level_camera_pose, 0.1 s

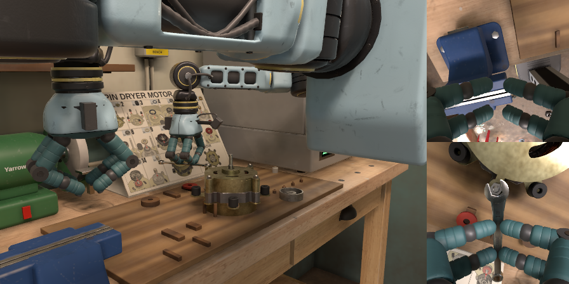R -66 227 903, 0 100 0, -33 0 -94, 3, tips 19 -9 108, 19 10 109, -19 8 109, -19 -9 109. L -165 155 470, 0 100 0, 84 0 54, 10, tips 19 13 109, 19 -13 109, -19 -13 109, -19 13 109. Base. Camera 318, 0 18 98, 100 0 0
R483557476500600500467500406003t500500500i500500500m500500500r500500500 L459539367500600500584500554010t500500500i500500500m500500500r500500500 B500500500

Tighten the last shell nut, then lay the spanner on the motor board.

R484557476500600500462500407000t500506496i500490491m500492494r500507495 L459539367500600500584500554009m500501499r500499500
